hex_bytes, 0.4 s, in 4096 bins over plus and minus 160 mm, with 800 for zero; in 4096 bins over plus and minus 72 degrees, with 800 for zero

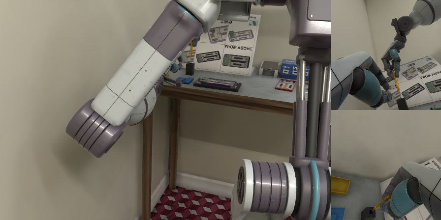R 130 283 1563, -6 100 5, -69 -7 72, 0, tips 22 46 153, 24 69 155, 9 56 79. L 69 347 1432, 44 36 82, 4 91 -42, 0, tips 22 -45 154, 25 -71 155, 9 -55 93. Base. Camera 1254, 1 37 93, 100 -3 0

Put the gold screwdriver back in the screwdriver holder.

8087FD89C800800800FFF800800800800800800800800800800800800800800800FEB800800800800800800800800800800800800
